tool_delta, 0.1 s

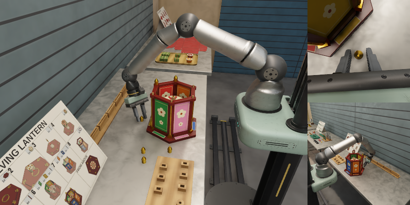R -65 676 973, 25 91 -32, -78 0 -62, 32. Base. Camera 1514, 0 52 86, 100 0 0

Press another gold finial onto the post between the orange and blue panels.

R500500500500500500468 B500500500
